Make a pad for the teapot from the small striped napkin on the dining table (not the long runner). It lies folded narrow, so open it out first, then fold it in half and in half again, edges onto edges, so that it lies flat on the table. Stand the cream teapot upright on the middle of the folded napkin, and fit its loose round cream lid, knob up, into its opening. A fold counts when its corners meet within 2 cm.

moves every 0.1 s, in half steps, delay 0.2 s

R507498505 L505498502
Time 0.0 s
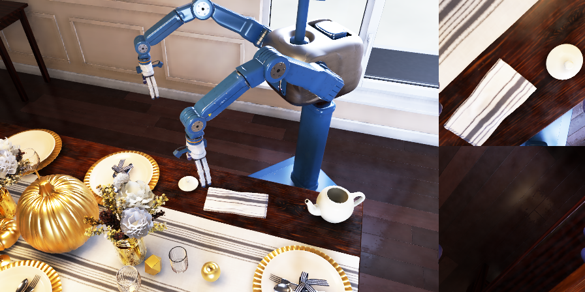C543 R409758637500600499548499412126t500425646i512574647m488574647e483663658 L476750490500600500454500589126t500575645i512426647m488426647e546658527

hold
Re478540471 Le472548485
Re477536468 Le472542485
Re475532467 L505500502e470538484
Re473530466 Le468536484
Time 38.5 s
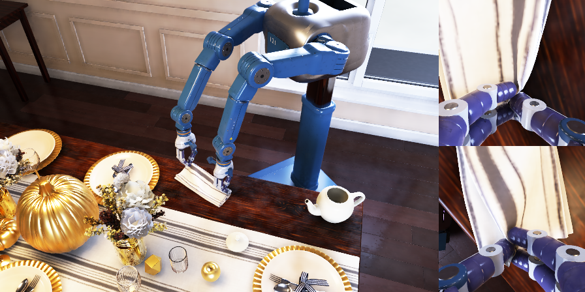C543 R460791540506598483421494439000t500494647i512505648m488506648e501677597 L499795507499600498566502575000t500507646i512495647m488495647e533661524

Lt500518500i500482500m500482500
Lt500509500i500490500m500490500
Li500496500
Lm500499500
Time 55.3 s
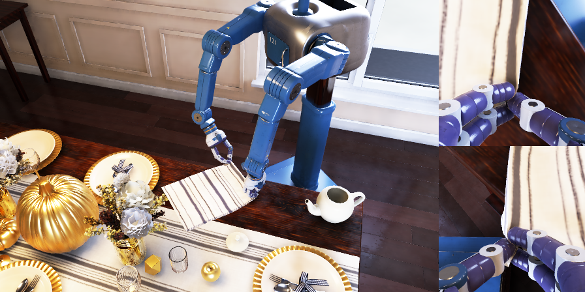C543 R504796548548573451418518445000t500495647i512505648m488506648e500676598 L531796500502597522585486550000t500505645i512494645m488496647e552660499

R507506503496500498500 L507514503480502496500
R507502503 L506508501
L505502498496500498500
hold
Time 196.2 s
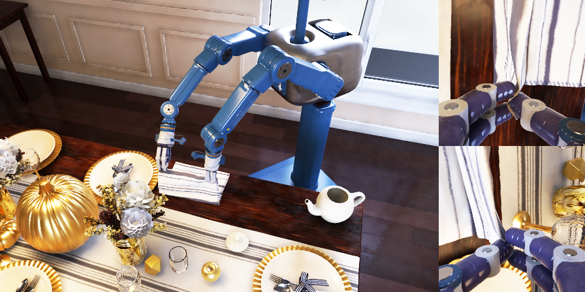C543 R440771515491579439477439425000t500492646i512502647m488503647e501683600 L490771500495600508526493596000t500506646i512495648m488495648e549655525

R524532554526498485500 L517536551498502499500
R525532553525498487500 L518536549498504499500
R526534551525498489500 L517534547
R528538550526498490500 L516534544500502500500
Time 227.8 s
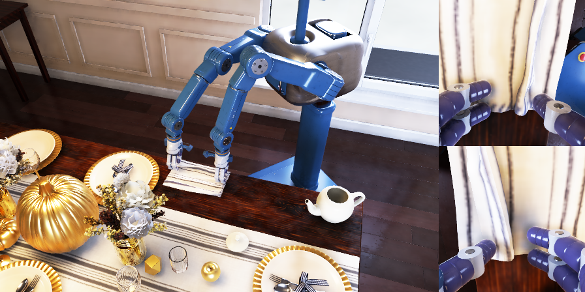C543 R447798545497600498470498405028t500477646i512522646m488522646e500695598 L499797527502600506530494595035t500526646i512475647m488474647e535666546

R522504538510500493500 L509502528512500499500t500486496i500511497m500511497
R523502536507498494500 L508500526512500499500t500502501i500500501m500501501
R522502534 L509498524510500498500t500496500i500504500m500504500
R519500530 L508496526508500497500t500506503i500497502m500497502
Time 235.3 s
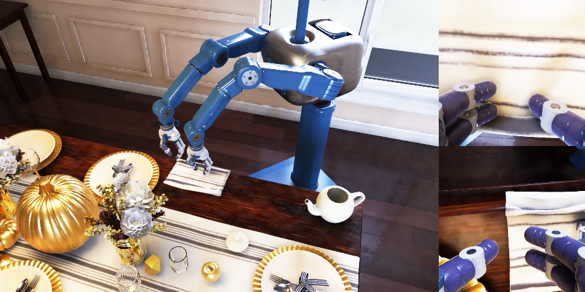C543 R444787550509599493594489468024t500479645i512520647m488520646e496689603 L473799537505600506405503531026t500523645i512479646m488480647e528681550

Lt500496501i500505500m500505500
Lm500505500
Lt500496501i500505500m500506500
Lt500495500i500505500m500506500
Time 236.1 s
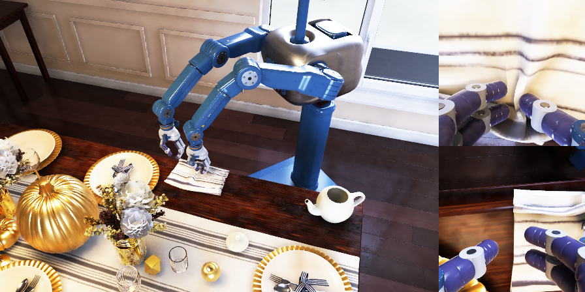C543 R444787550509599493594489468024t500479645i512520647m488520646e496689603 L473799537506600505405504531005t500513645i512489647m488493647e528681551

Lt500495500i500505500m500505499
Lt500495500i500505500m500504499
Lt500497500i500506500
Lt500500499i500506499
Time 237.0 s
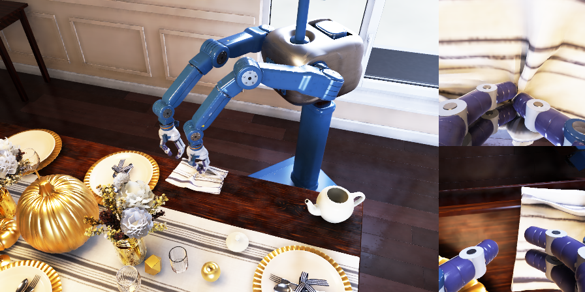C543 R444787550509599493594489468024t500479645i512520647m488520646e496689603 L473799537506600505405504531000t500508645i512497646m488498647e528681551

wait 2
L505490504504500500500
L505478504508500501500
R520506513 L505470504507500503500
L505470504505500504500
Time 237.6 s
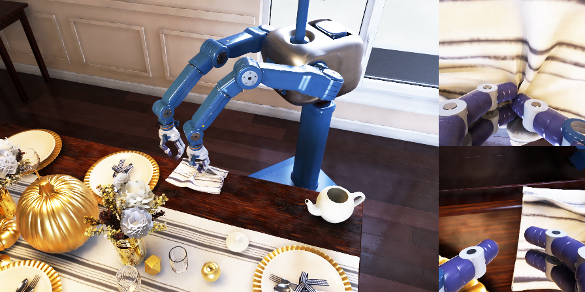C543 R444787550509599493594489468024t500479645i512520647m488520646e496689603 L473797537506600508405503531000t500508645i512497646m488498647e529680550

L505478504504502502500
hold
hold
hold
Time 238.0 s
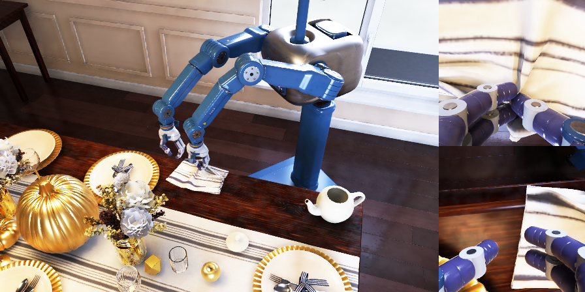C543 R444787550509599493594489468024t500479645i512520647m488520646e497689603 L473793537505599510405501532000t500507645i512497646m488498647e529677550

Lt500487494
hold
hold
hold
hold
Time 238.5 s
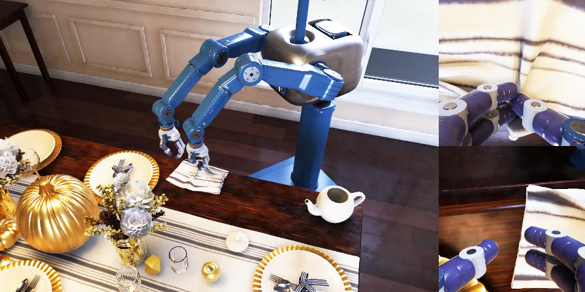C543 R444787550509599493594489468024t500479645i512520647m488520646e497689603 L473793537505599510405502531000t500507645i512497646m488498647e529677550

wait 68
Rt500497500i500503499m500503500 Li500508496m500511495
Lt500496497i500500498m500502497
Ri500503500 Lt500511500i500485501m500485500
Lt500522501i500476501m500476500
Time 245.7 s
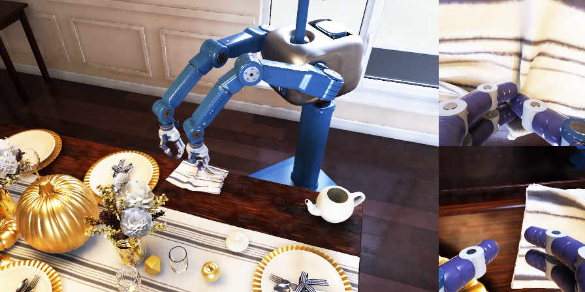C543 R444787550509599493594489468027t500477645i512521646m488521646e497689603 L473793537505599510405502531000t500507645i512497646m488498647e529677550

Lt500525501i500477501m500477500
Lt500516500i500484500m500482500
Lt500506500m500491500
Li500497500
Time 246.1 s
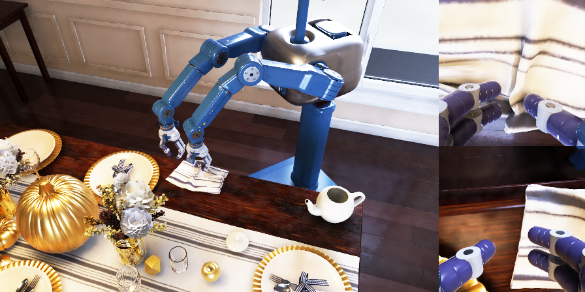C543 R444787550509599493594489468030t500476645i512523647m488523646e497689603 L473793537505599510405502531038t500529645i512474647m488475646e529677550

hold
hold
R522506514 L505494504
R530504511501500492500 L504478502501500503500
R541500507499498487500 L501464494
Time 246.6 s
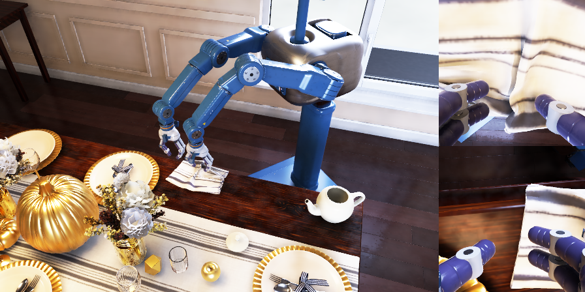C543 R444787550509599493594489468030t500476645i512523647m488523646e497689603 L473793537505599510405502531042t500530646i512471646m488471647e530677550

R556498501497498481500 L494466473498500504500
R572496495496498479500 L486474452494500504500
R582498488495498476500 L483484444491500505500
R587502486494498473500 L484490447492500503500
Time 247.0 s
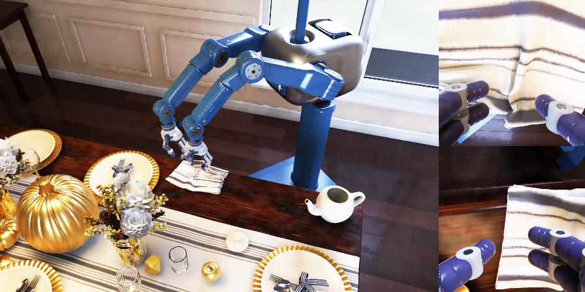C543 R451785547519598490593479470030t500476645i512523647m488523646e498688602 L471787530502600508405500531042t500530646i512471646m488471647e531674547

R588506484494498473500 L488494453492500503500
R583508484495498476500 L492498464492500503500
R571506488495500481500 L493498475
R556504492496500485500 L497498483495502502500
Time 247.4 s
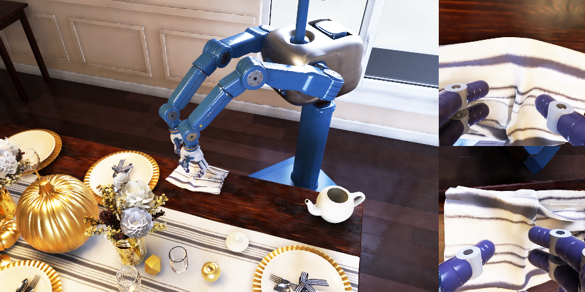C543 R468786540536592485588461472030t500476645i512523647m488523646e501688599 L467786519500600502405500531042t500530646i512471646m488471647e531676541

R536500498498498490500 L501498492
hold
L505498504500500500500
R510498507
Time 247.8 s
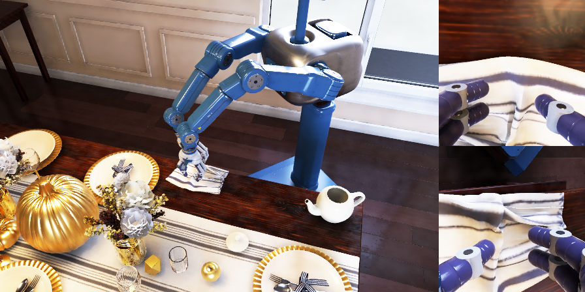C543 R473787539540590485586457473030t500476645i512523647m488523646e502689597 L466786516500600500405500531042t500530646i512471646m488471647e531677540

R508498508500502500500i500499500 L507498505t500495500i500505500m500505500
R490498513505506509500t500504499i500496499m500497499 L517498510501498503500
R471498520510512517500t500502500i500498500m500498500 L530498516501496507500t500495500i500505500m500505500
R462502522512516523500t500505499i500495499m500496500 L540502524503496508500t500498500i500501500m500501500
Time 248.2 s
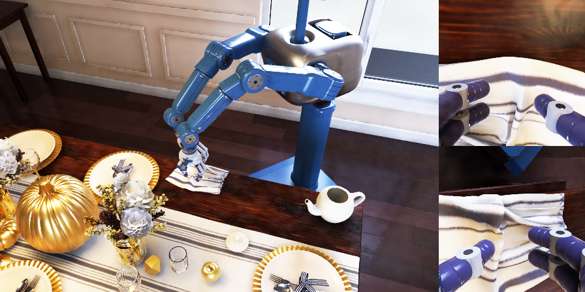C543 R471787540538591485586459470029t500476645i512522647m488522646e502688598 L467787517500600500405500530036t500527646i512474646m488474647e531676540

R459506519512518523500t500499500i500500501m500501500 L544506535505496509500t500496499i500503500m500503500
R465514515510518522500t500499500i500501500m500500501 L545512546507494510500t500498500
R474520510510516522500t500499501 L543518552508494508500t500495499i500503499m500504499
R485522509509510515500i500501500 L533520543507496505500t500501500i500500501m500501500
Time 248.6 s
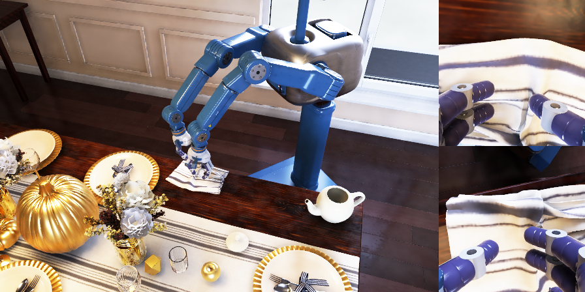C543 R460790543521597490587476456025t500478645i512520647m488521646e501688598 L476789523493600503404492526029t500523645i512477646m488477647e534669544

R497522507507506510500 L524522530505498504500t500501500i500501500
R506522507507502505500 L514524517
R511522505505500502500 L507526510502498501500i500501500
R512522507504500500500 L506526507502498501500
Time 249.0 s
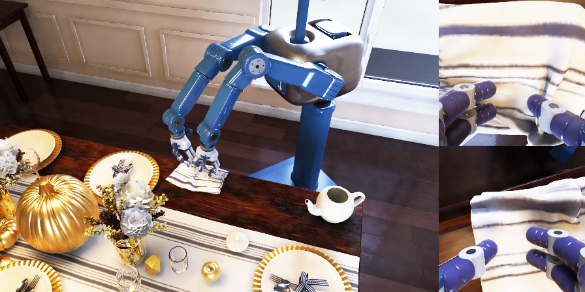C543 R457795544513599495585486450025t500478646i512521647m488521647e501692597 L480794529490599505403489524028t500523645i512478647m488478646e533669548

R515520511504500500500 L506522507503500503500
R519512513 L506512507
R520508513501498498500
R515508515503490499500t500498501 L510500502500502500500
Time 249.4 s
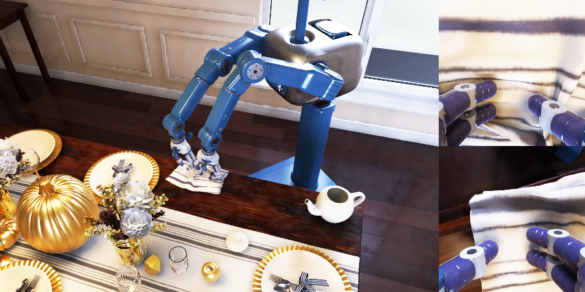C543 R456798544512599497585489449024t500479645i512521647m488521647e501697597 L480798529489599506403488523027t500523645i512480646m488478646e532672546

R508508517504482502500 L518500499500504500500
R506510520505480502500 L521500496502506501500i500497500
R508510521505478502500t500496501 L524500495502506501500i500497501
R508510521503478503500 L524500495500506500500i500496501
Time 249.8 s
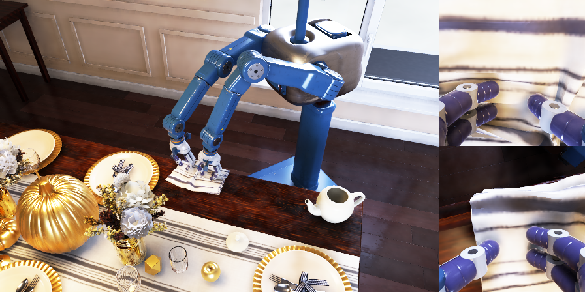C543 R454799544509600500590492457023t500480645i512521647m488521647e501699597 L483799528489599506404488525026t500523645i512481646m488479646e532671545

R508510521503480503500t500495501 L523500497
R513508521502486501500t500495501 L516500503
Rt500495501 L509500504502502501500i500496502
Rt500495502 Lm500498501
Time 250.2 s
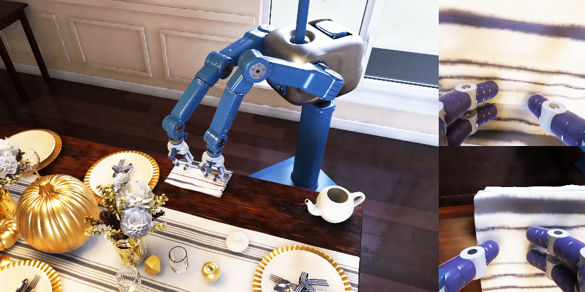C543 R451799544504600501595496470025t500479645i512521647m488521647e501700597 L486799527489599506405488528026t500523645i512480646m488480646e533670544

Li500495502
Rt500495502
Rt500495501 Li500494502
hold
Rt500495501 L505498504m500498501
R522504519 L499482502500502496500i500493502
R522498519 L490464498497504492500
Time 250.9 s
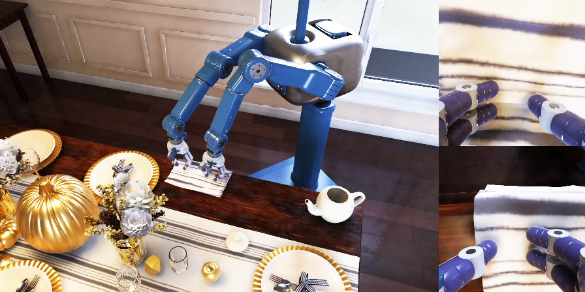C543 R451799544504600501595496470026t500478645i512521647m488521647e501699597 L486798526489599506405488528027t500523645i512480646m488479647e533670544

R522494520 L468464488495506491500i500499499m500500499
R522490520t500501500 L447476477495506491500i500503498m500501499
Rt500503499 L434486466493506490500i500504498
R523504517503500497500t500504499 L433494464493506490500
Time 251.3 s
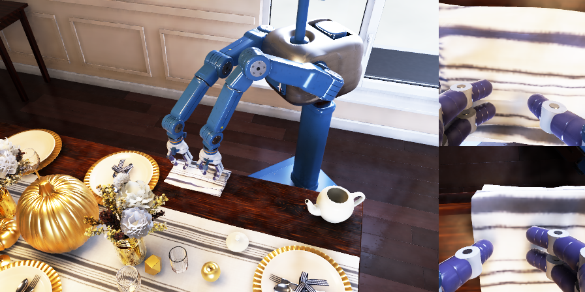C543 R451796544504600501595496470030t500474646i512521647m488521647e501697597 L479792523496600503405495532030t500523645i512475647m488478647e533670543

L450506474494504493500i500502500
L472518485497502497500
L489526495498502499500
L499526497
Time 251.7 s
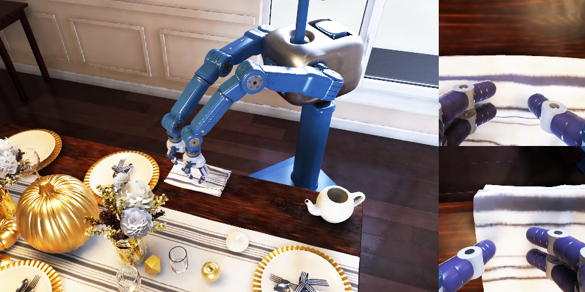C543 R451796544504600501595497469026t500477646i512521647m488521647e501697597 L468793517502600500406502534028t500523645i512478646m488478647e530683539

L502516496
L501504492
L500498489
L502496490
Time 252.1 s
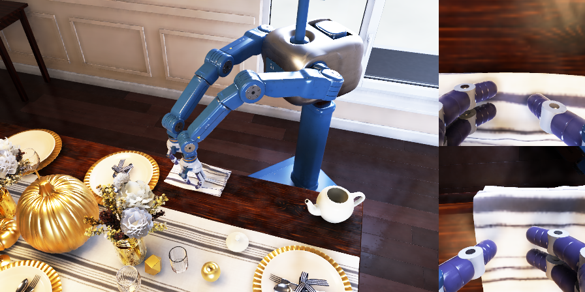C543 R451796544504600501595496470026t500478646i512521647m488521647e501697597 L466798514502600499406502535028t500523645i512479646m488478647e529688537

L504498491
L504500491500500500500
hold
hold
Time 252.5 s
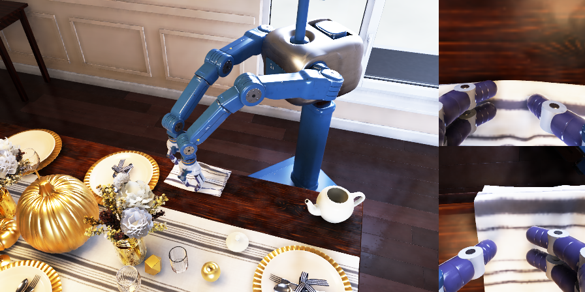C543 R451796544504600501595496470026t500478646i512521647m488521647e501697597 L465798511502600499406502535028t500523645i512479646m488478647e529690535

hold
hold
hold
L508484506502516501500t500505500i500494500m500495500
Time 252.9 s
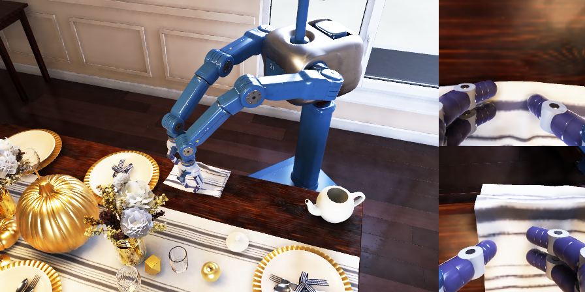C543 R451796544504600501595496469026t500478646i512521647m488521647e501697597 L465798511502600499406502535028t500523645i512479646m488478647e529690535

L507470505502532501500
L506472507502538501500i500495500
L507484510502538501500
L506494511502538501500
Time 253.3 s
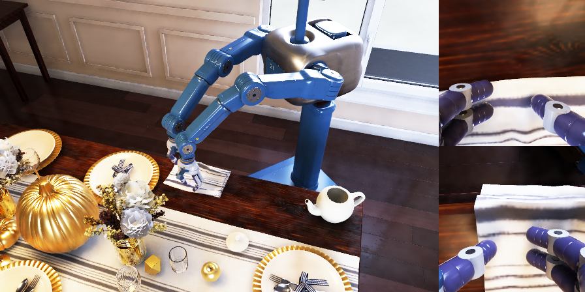C543 R451796545504600501595496469026t500478646i512521647m488521647e501697597 L464793511500600499416501554037t500528645i512473647m488474647e530687535

L506496511502538501500
L504496511501538498500
L504496511501538498500
L506498511501536498500
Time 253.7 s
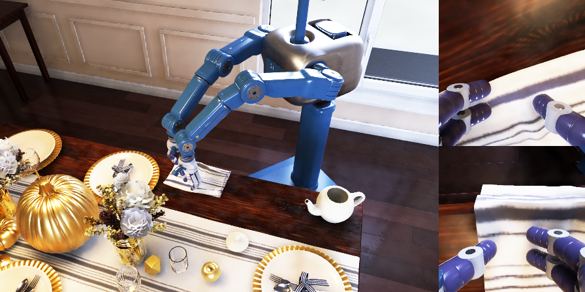C543 R451797544504600501595496469026t500478646i512521647m488521647e501697597 L463793512500600500432500573038t500528645i512473647m488473647e530686536

L506500511502536501500
L507500510502538501500
L507500510501538498500
L508500512501536498500
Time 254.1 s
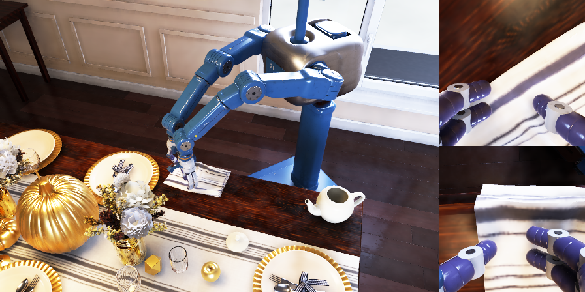C543 R451796544504600501595496470026t500478646i512521647m488521647e501697597 L462792513500600500458500591038t500528645i512473647m488473647e529687536

L508500512501538498500
L508500512501538498500
L511502514501538498500
L511502514501536498500
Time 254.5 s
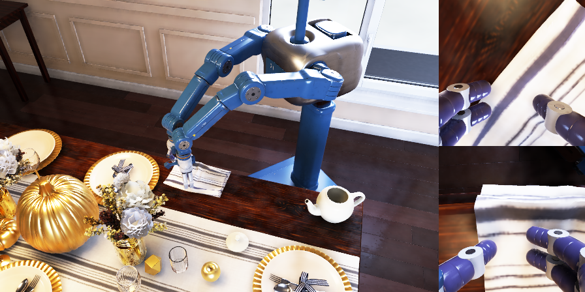C543 R451796544504600501595496470026t500478646i512521647m488521647e501697597 L460792514500600500485500599038t500528645i512473647m488473647e529688537

L511502514502536496500
L512502512503538497500
L516504514503538497500
L516504514502538496500
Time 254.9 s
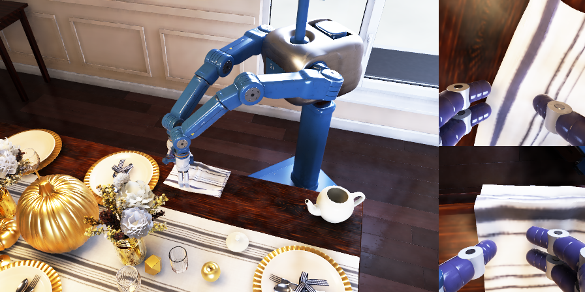C543 R451796544504600501595496470026t500478646i512521647m488521647e501697597 L459792515500600500509500600038t500528645i512473647m488473647e529690538

L518506514502536496500
L521506512502520496500
L522506510502506496500
hold
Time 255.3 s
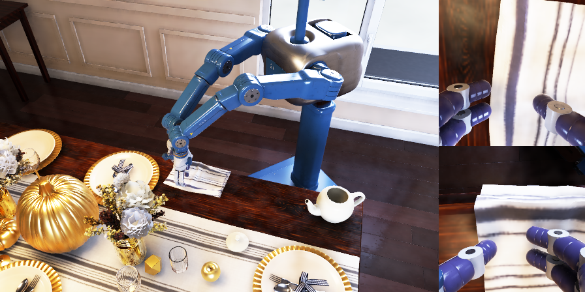C543 R451796544504600501595496470026t500478646i512521647m488521647e501697597 L457791516500600500532500595038t500528645i512473647m488473647e528691538

hold
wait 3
L526508509
hold
hold
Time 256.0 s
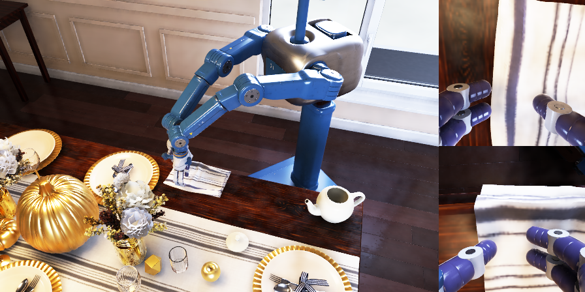C543 R451797544504600501595496469026t500478646i512521647m488521647e501697597 L457791516500600500532500595038t500528645i512473647m488473647e528691538

hold
L528522506502504495500
L531538505504506495500
L533546504505508493500
L530540502505508493500
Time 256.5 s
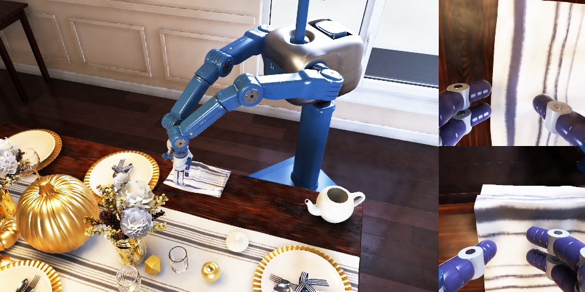C543 R451796545504600501595496470026t500478646i512521647m488521647e501697597 L458794516501600500533499594038t500528645i512473647m488473647e528694537

L531528505
L533514510
hold
hold
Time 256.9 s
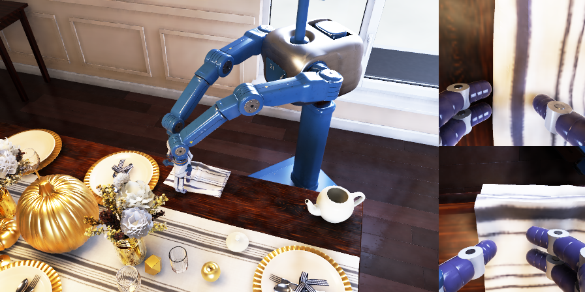C543 R451796544504600501595496470026t500478646i512521647m488521647e501697597 L458799514502600502537497593038t500528645i512473646m488474647e528700536

hold
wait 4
L534510513t500496500i500505500m500505500
L533510510
Lt500496500m500505500
